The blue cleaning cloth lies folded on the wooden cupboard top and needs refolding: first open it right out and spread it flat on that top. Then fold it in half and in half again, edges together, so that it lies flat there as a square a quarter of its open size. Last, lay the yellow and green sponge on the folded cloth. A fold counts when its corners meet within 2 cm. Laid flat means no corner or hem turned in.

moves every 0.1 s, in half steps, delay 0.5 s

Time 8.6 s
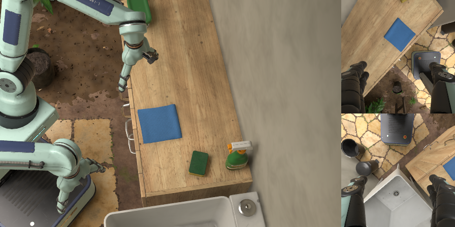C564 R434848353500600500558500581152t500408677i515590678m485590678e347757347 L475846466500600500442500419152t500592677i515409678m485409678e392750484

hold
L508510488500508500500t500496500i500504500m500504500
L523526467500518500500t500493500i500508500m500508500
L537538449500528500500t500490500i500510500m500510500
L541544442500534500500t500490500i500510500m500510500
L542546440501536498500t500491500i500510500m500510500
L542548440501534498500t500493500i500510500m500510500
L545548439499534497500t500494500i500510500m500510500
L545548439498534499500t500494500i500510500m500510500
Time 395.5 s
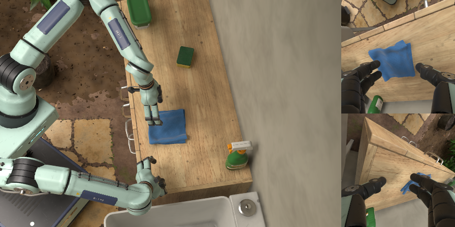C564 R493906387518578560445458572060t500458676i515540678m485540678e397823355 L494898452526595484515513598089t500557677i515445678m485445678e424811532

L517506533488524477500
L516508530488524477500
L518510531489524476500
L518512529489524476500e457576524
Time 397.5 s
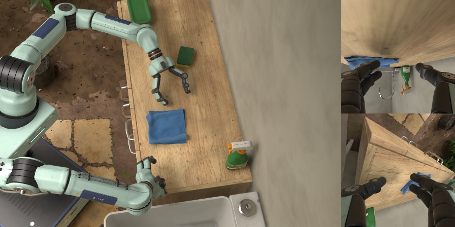C564 R493906387518578559445458572060t500458676i515540678m485540678e397824355 L511910475546548425585500552089t500557677i515445678m485445678e393874548

L494478492509482532500t500489500i500511500m500511500
L494480492507484532500t500489500i500511500m500512500
L495480490507484532500t500489500i500512500m500512500
L494482492509484532500t500489500i500512500m500512500e534424492
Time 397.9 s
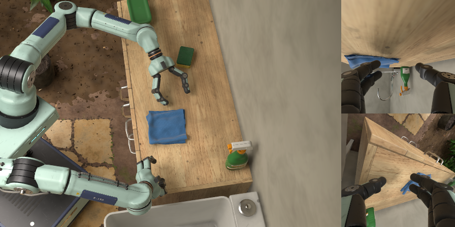C564 R493906387518578559445458572060t500458676i515540678m485540678e397824355 L511909475545553428582506556082t500553677i515448678m485448678e394868550

Re500500500 L494480492509484532500t500497500i500502500m500502500e538428487
L496482492509482532500t500487497i500509498m500509498e537430482
L497484491509482532500t500498500i500502500m500502500
L495484488506484533500t500497500i500503500m500502500
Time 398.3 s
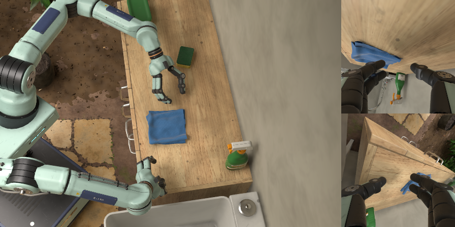C564 R493906387518578559445458572060t500458676i515540678m485540678e397824355 L510905473540567437571521567055t500540677i515462678m485462678e400850551

L493484489506484533500t500489497i500509498m500509498
L493488489509484532500t500501500i500499500m500499500
L495488490509484532500t500504501i500498501m500499501
L495488488509484532500m500496502
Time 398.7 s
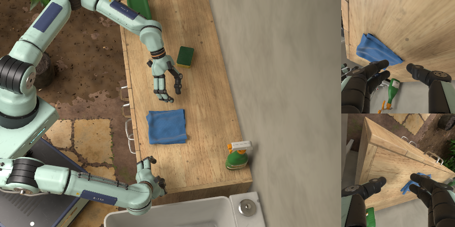C564 R493906387518578559445458572060t500458676i515540678m485540678e397824355 L508902472530579446555532577036t500529675i515470677m485471677e408835547

L493488487507482530500
L492488485507476523500e524470476
L490490484510470516500e509470486
L486492483509466511500
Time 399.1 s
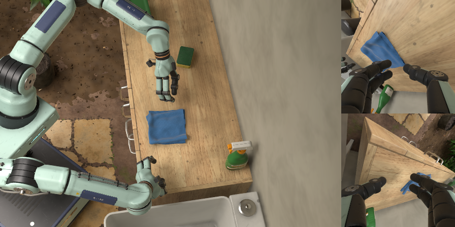C564 R493906387518578559445458572060t500458676i515540678m485540678e397824355 L507899470517587453537539584034t500528676i515472677m485472677e416824541

L486492483510466509500
L487492481510466509500
L487494481510466509500
L485496481510466509500
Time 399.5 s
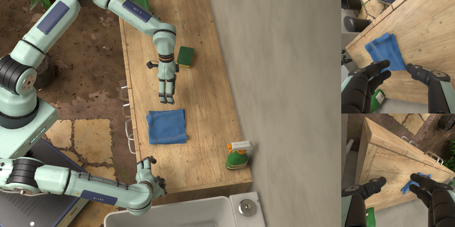C564 R493906387518578559445458572060t500458676i515540678m485540678e397824355 L505897467509591460515538591038t500531676i515470678m485470678e422817536

L486498479510466509500e512470476
L486496477510466509500e514474475
L486498479510466509500
L486500479510466509500
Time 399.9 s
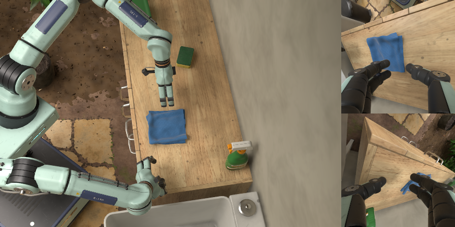C564 R493906387518578560445458572060t500458676i515540678m485540678e397824355 L502896464511594469488532594038t500531676i515470678m485470678e422809532

L486498479510466509500
L486500479509466511500
L486500479509466511500
L488500479510466509500
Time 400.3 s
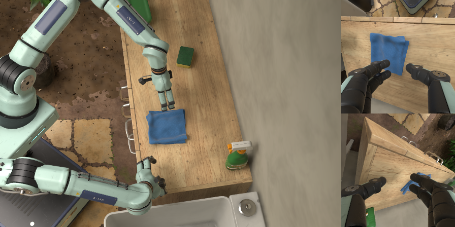C564 R493906387518578559445458572060t500458676i515540678m485540678e397824355 L499896460511597479463524590038t500531676i515470678m485470678e424803527

L488500479510466509500e522490469
L486502479510466509500e524496472
L485504481510466509500e524498470
L485504481508466509500
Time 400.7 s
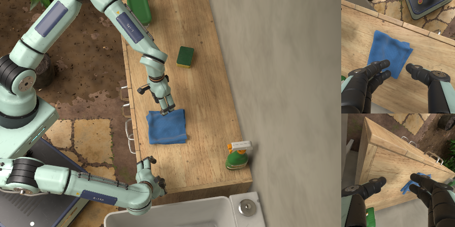C564 R493906387518578559445458572060t500458676i515540678m485540678e397824355 L496896455508599488440515579038t500531676i515470678m485470678e428797520

L485504481506466506500
L485506481503466503500
L485508483500464500500
L485508483499464497500
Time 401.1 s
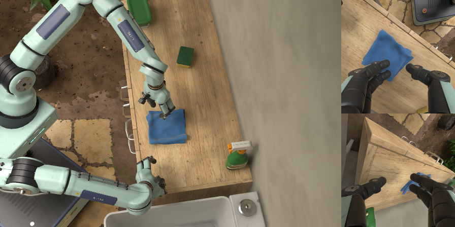C564 R493906387518578559445458572060t500458676i515540678m485540678e397824355 L493896452504600497421505562038t500531676i515470678m485470678e433796514

L485508483499464496500e503502499
L483510482501464498500e503504499
L485510483499464497500e503504497
L485510483499464497500e503500497
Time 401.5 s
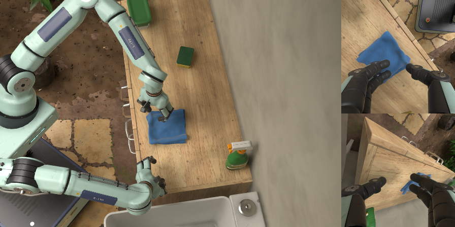C564 R493906387518578559445458572060t500458676i515540678m485540678e397824355 L490898448501600500408501539038t500531676i515470678m485470678e435795510

L484510484499464496500e504500495
L484512484499462496500e506502495
L486512485499466497500
L491508489499478497500
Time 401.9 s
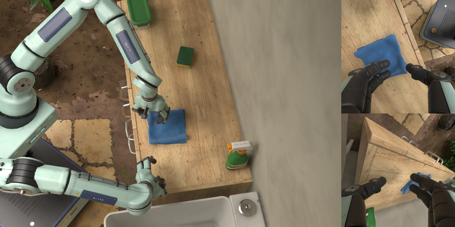C564 R493906387518578559445458572060t500458676i515540678m485540678e397824355 L487900444503600500401503514038t500531676i515470678m485470678e436795509

hold
hold
hold
L499520502
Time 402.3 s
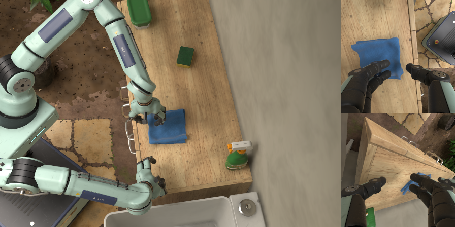C564 R493906387518578559445458572060t500458676i515540678m485540678e397824355 L484902441506600501401506487038t500531676i515470678m485470678e437795508

L497540501501502503500
L498548499
L501544498
L500534500e511528504
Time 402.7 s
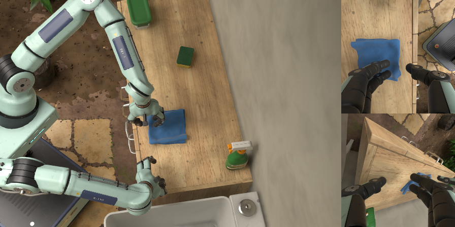C564 R493906387518578559445458572060t500458676i515540678m485540678e397824355 L484903440507600501402507483038t500531676i515470678m485470678e437795508

L497524501
L497512501
L500504500t500499500i500502500m500502500
L503500499
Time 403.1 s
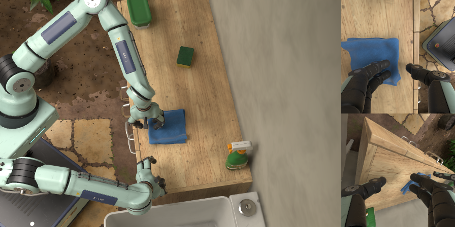C564 R493906387518578559445458572060t500458676i515540678m485540678e397824355 L483912440505600501401506484038t500531676i515470678m485470678e440801507

L504500499501500498500t500492498i500506498m500506498
L506500502t500498500i500502500m500503500
L506500502501500498500t500497501i500504501m500504501
L506500502499500497500t500498501i500503501m500503501
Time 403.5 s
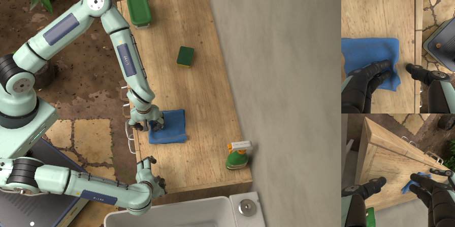C564 R493906387518578559445458572060t500458676i515540678m485540678e397824355 L483915440506600501401506484038t500531676i515471678m485471678e441804508

L506500500499500496500t500496500i500504500m500505500
L506498502t500495500i500505500m500505500
L504498499501500496500t500496500i500505500m500505500
L506500500t500496500i500505500m500505500
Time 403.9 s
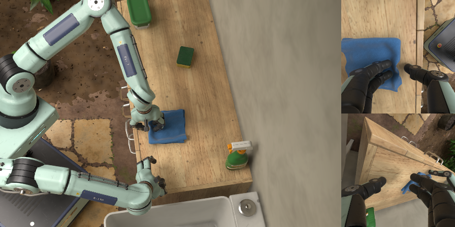C564 R493906387518578560445458572060t500458676i515540678m485540678e397824355 L484915440507600502401507484030t500527676i515474678m485475678e442803508

L506500502501500496500t500496500i500505500m500505500
L506500502502500494500t500496500i500505500m500505500
L504500501500500494500t500496500i500505500m500505500
L504500499499500496500t500496500i500505500m500505500
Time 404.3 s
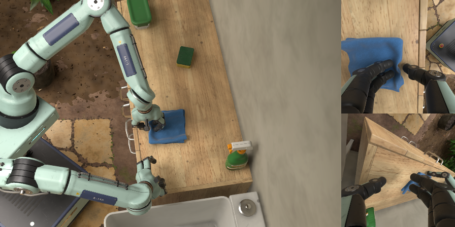C564 R493906387518578560445458572060t500458676i515540678m485540678e397824355 L486915441509600502402509484019t500522676i515480678m485481678e441803508

L506500502501500496500t500496500i500505500m500505500
Lt500496500i500505500m500506500
Lt500496500i500505500m500506500
Lt500495500i500506500m500506500
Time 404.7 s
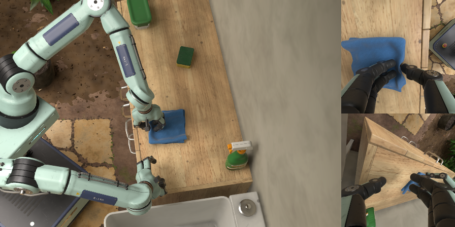C564 R493906387518578560445458572060t500458676i515540678m485540678e397824355 L487915441513599502402513484008t500517676i515486678m485486678e441803507

Li500506499m500506499
Lt500494497i500506497m500507497
Lt500482491i500514493m500516492
Lt500472485i500521489m500523488
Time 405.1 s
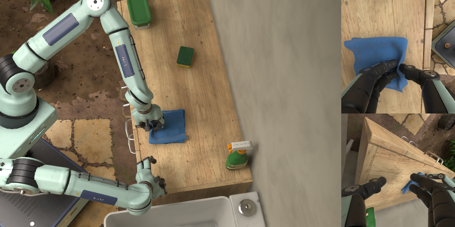C564 R493906387518578560445458572060t500458676i515540678m485540678e397824355 L488915441514599503402514484000t500513677i515491679m485492679e441802507

Lt500469483i500524488m500525487
hold
L499492497i500523488
L496480499
L494470498
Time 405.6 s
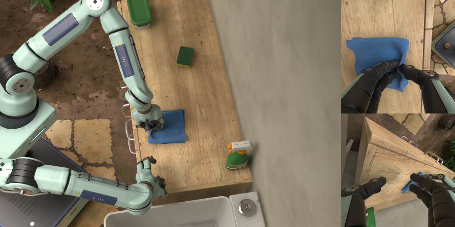C564 R493906387518578560445458572060t500458676i515540678m485540678e397824355 L488915441514599503402514484000t500512677i515494678m485494679e441802507

L494464500
L496470499e488484505
L498484499
hold
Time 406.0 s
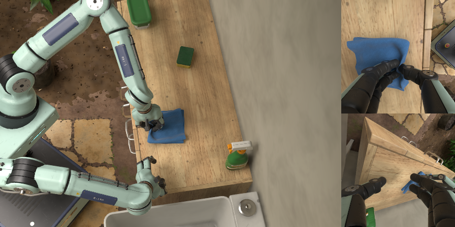C564 R493906387518578560445458572060t500458676i515540678m485540678e397824355 L488913441514599503402514484000t500511677i515494678m485495678e440801507

hold
hold
hold
L503514499
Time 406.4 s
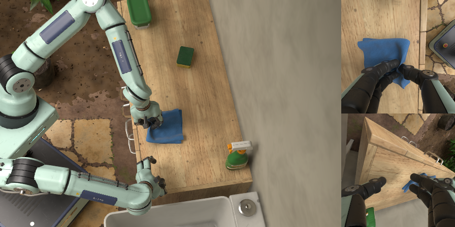C564 R493906387518578560445458572060t500458676i515540678m485540678e397824355 L487907441514599503402514484000t500511677i515494678m485495678e438797508

L506526500
L508532500
L506528500499498497500t500471483
L504516499t500479488i500514492m500515491
L502506501500500500500t500496496i500499497m500499497
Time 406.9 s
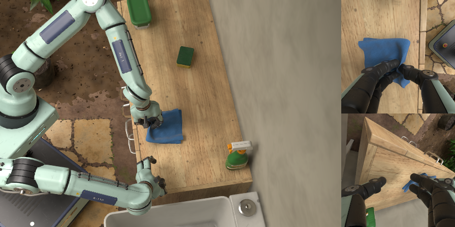C564 R493906387518578559445458572060t500458676i515540678m485540678e397824355 L487908441514599503402514484000t500511677i515494678m485495678e439798507

Lt500508500i500488500m500487500
Lt500511501i500486501m500486501
Lt500511502i500487502m500487501
Lt500505501i500495501m500495501
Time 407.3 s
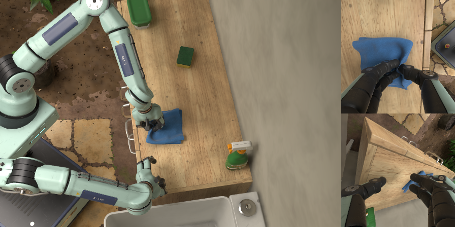C564 R493906387518578559445458572060t500458676i515540678m485540678e397824355 L488914441515599502403515483000t500511677i515494678m485495678e441802507

Lt500501500m500499500
L500496500t500501500i500499500m500499500
L498486499t500504500i500496500m500496500
L498474499t500501500i500499500m500499500
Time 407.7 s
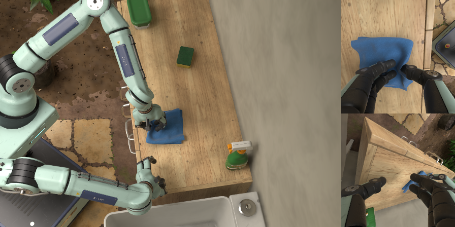C564 R493906387518578559445458572060t500458676i515540678m485540678e397824355 L488914441514599502402515484017t500520677i515481678m485481678e441802507

L500468500t500504500i500496500m500496500
L500466500t500501500i500499500m500499500e489482503
L501466503t500504500i500495500m500495500e488484505
L504468508t500501500i500499500m500499500
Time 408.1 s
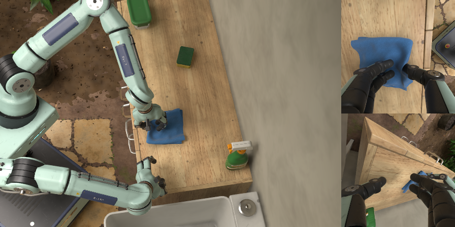C564 R493906387518578559445458572060t500458676i515540678m485540678e397824355 L488913441515599502402515484022t500523677i515479678m485479678e441801507

L508472513t500504500i500496500m500496500
L513478519499500502500t500501500i500499500m500499500
L516486524499502504500t500504500i500496500m500496500
L517492526500502506500t500501500i500499500m500499500
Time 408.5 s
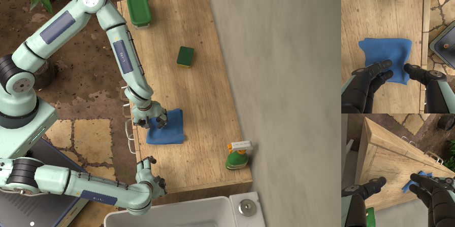C564 R493906387518578560445458572060t500458676i515540678m485540678e397824355 L488906441515599502402515484028t500526677i515476678m485476678e438797508

L517498526t500504500i500496500m500496500
L516502528499500504500t500501500i500499500m500499500
L518504529499502504500t500504500i500496500m500496500e498514514
L518504529499502504500t500501500i500499500m500499500e500516513
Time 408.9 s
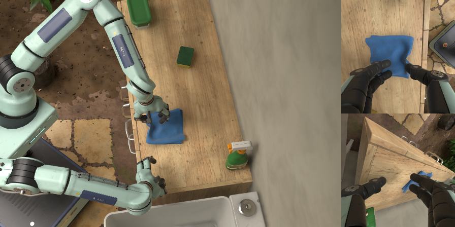C564 R493906387518578560445458572060t500458676i515540678m485540678e397824355 L491901445513599502402513484034t500529677i515473678m485473678e435794509

L519504527501502504500t500504500i500496500m500496500
L518504529501502504500t500501500i500499500m500499500
L516504528499502504500t500504500i500496500m500496500
L516504528499500504500t500506500i500494500m500494500
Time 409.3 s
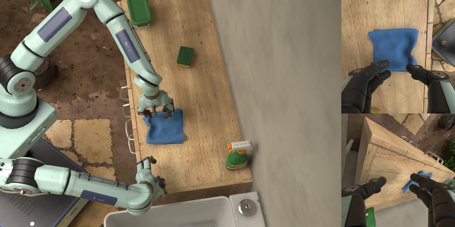C564 R493906387518578559445458572060t500458676i515540678m485540678e397824355 L494901451510599501402510485040t500532677i515470678m485470678e435795511

L518502529501500504500t500509500i500491500m500491500
L517502524t500510500i500489500m500489500
L510502514499502502500t500511500i500488500m500488500
Lt500511500i500488500m500488500
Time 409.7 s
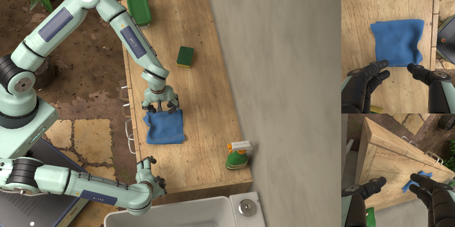C564 R493906387518578559445458572060t500458676i515540678m485540678e397824355 L498902456507600501401507487046t500535677i515467678m485467679e435798513

Lt500509500
hold
hold
L492516500500498500500t500502500i500497500m500497500
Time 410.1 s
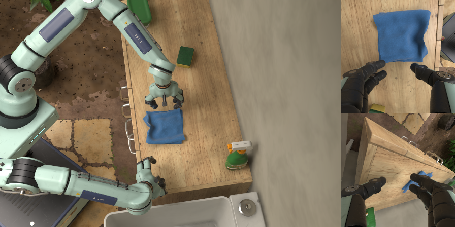C564 R493906387518578559445458572060t500458676i515540678m485540678e397824355 L501903461504600500401504487069t500547677i515455679m485455679e435799513

L486534498500494500500e506520508
L484546499502494501500e508526509
L486544498500496500500e508524507
L490538497500498500500e507520504
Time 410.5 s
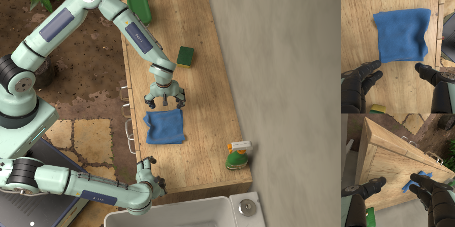C564 R493906387518578559445458572060t500458676i515540678m485540678e397824355 L501903461504600500401504487085t500555677i515447679m485447679e435799513

L496528499e508518502
L500516500
L500506500
hold
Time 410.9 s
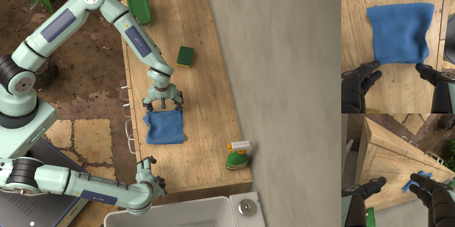C564 R493906387518578559445458572060t500458676i515540678m485540678e397824355 L498911461504600501401504484089t500556677i515445679m485445679e437804515

hold
hold
L500502500500500500500t500500499
L500504500499500502500t500503499i500498499m500498499
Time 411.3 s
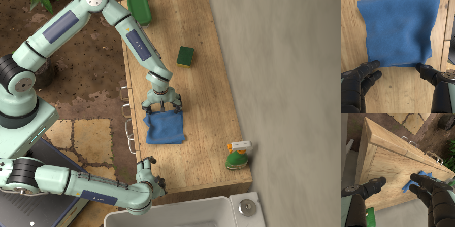C564 R493906387518578559445458572060t500458676i515540678m485540678e397824355 L498915461504600501401504484089t500557677i515445679m485445679e438806515

L502504501m500497499
L504504501t500503500m500498500
L506502502t500505500i500494500m500497500
L506502502t500503500i500496500m500499500
L506504502t500505500i500493500m500497500
L504502501500502500500t500506500i500493500m500496500
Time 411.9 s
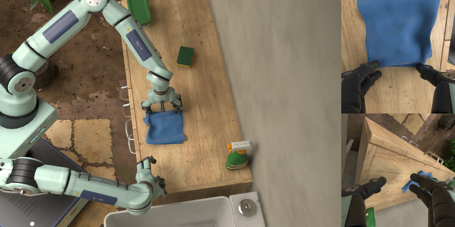C564 R493906387518578560445458572060t500458676i515540678m485540678e397824355 L498915461503600501401503484091t500558676i515444678m485444678e438807515

Lt500506501i500492501
hold
hold
L500504500t500502500i500499500
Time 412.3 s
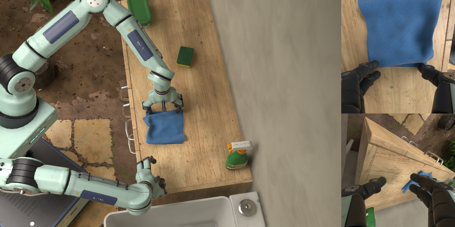C564 R493906387518578559445458572060t500458676i515540678m485540678e397824355 L499916461503600500401503484097t500562676i515441678m485441678e439807515

hold
Lt500496500m500502500
Lt500490500i500504500m500506500
L498494499t500484500i500509500m500510500
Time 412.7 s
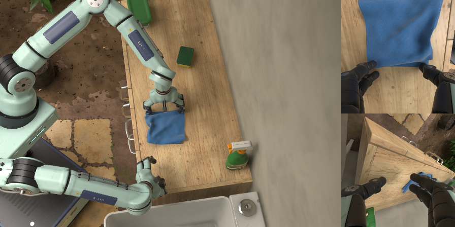C564 R493906387518578560445458572060t500458676i515540678m485540678e397824355 L500915461502600500401502485108t500566677i515434678m485438678e439807514

L500480500t500485500i500510500m500510500
L499466497t500480498i500516500m500515499
L494460492t500474496i500522499m500521498
L488466484t500470493i500527497m500526496
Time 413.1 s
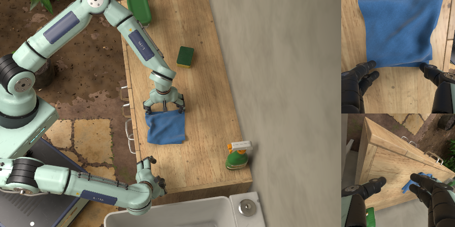C564 R493906387518578560445458572060t500458676i515540678m485540678e397824355 L500915461502600500401502485107t500566677i515434678m485439678e439807514

L484476476t500504502i500499500m500499501
L489488482t500511504i500493501m500494502
Lt500509504i500494501m500495502e499502502
L501500498500498500500i500505500m500503501
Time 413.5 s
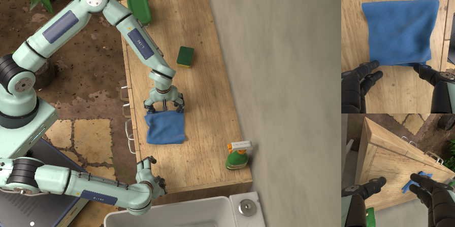C564 R493906387518578560445458572060t500458676i515540678m485540678e397824355 L500911461503600500401503485070t500543676i515448678m485454678e437803514

Li500505500m500504500
L500500500500500500500i500505500
Li500505500
Lt500494498i500505499m500505499
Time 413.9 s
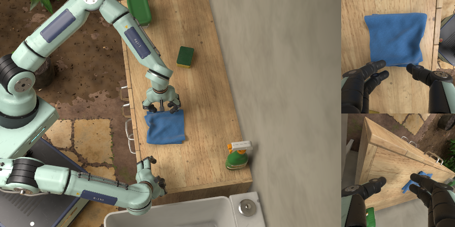C564 R493906387518578560445458572060t500458676i515540678m485540678e397824355 L497906457503600501401503485056t500538676i515456678m485461678e437801513

L497498495t500501500i500503500m500501500
L488492479t500502500
L480488464501500498500t500503501
L477488461
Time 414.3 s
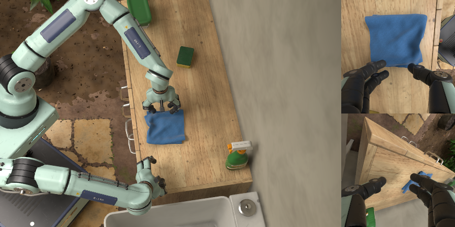C564 R493906387518578560445458572060t500458676i515540678m485540678e397824355 L497907457503600500401503484050t500536677i515461678m485465678e437801513

L476492463501500498500m500499500
L478494464e505496491
L480492464e505498491
L478492464501500498500e506496489
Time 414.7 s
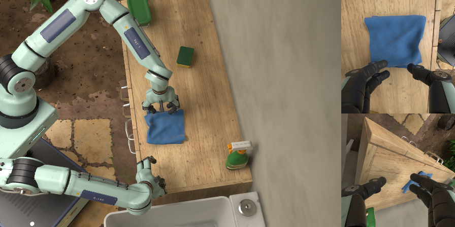C564 R493906387518578559445458572060t500458676i515540678m485540678e397824355 L496906454503600500401503484047t500536676i515465678m485467678e437799511

L479496466e506496487
L482506471
L488514479
hold
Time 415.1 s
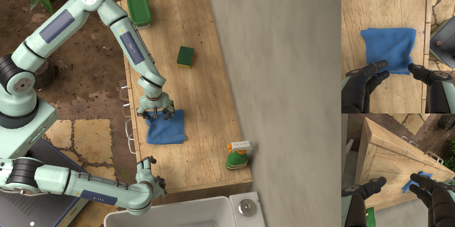C564 R493906387518578559445458572060t500458676i515540678m485540678e397824355 L491904447504600501401504484048t500536677i515465678m485466678e438798509

hold
L500500500
hold
hold
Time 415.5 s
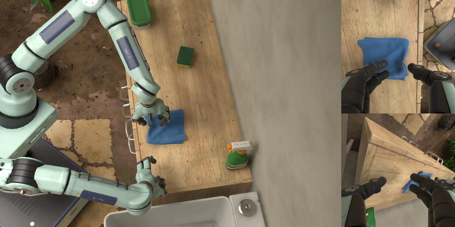C564 R493906387518578559445458572060t500458676i515540678m485540678e397824355 L487904440505600501401506484048t500536677i515465678m485466678e439798506

hold
L498512499
L498528499498498499500
L501536498
